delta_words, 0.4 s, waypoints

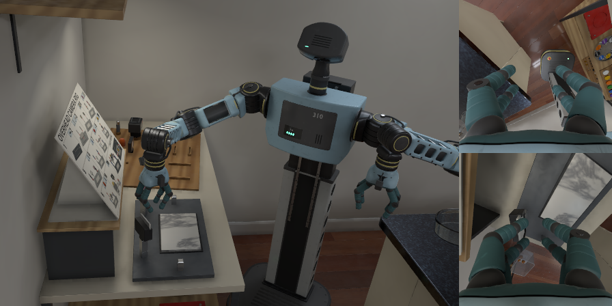R -166 783 1127, -2 100 0, 81 1 59, 20, tips 19 -18 131, 19 18 131, -19 18 131, -19 -18 131. L 479 679 1046, 0 100 0, -89 0 46, 60, tips 19 38 131, 19 -38 131, -19 -37 131, -19 38 131. Base. Camera 978, 4 46 89, 100 -9 0

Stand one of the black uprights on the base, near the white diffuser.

R right 32 up 13 away 106 ccw 1 open 2t500499500i500502500m500500499r500500499 L away 1 tipaway 0 open 1t500500500i500501500m500500500r500500500 B500500500
